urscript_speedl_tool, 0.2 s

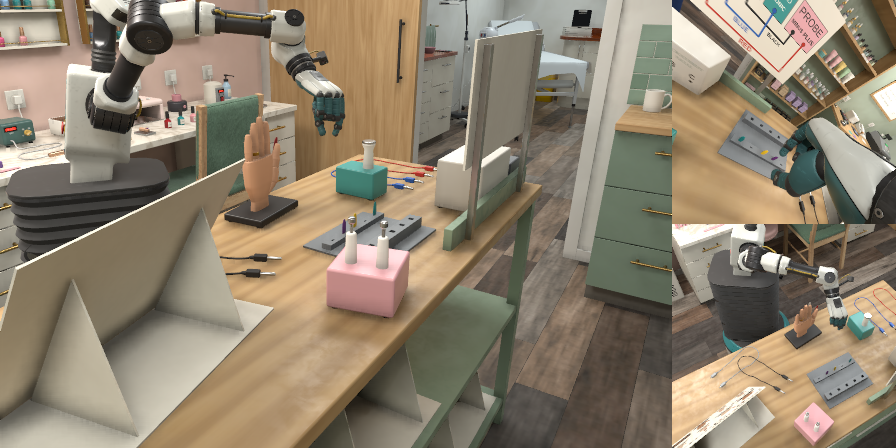R -14 285 1283, 4 99 -16, 77 -13 -63, 12, tips 15 28 125, 15 66 126, 6 44 74, -10 40 66, -21 39 59. Base. Camera 503, 0 38 93, 100 -1 0

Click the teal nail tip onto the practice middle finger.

speedl(in_tool([0.093, 0.153, 0.145, 0.05, 0.01, 0.05]), a=5)
rq_move(223)
set_thumb([0.000, 0.000, 0.000])
set_index([0.000, 0.000, 0.000])
set_middle([0.000, 0.000, 0.000])
set_ring([0.000, 0.000, 0.000])
set_little([0.000, 0.000, 0.000])
set_base([0.000, 0.000, 0.00])
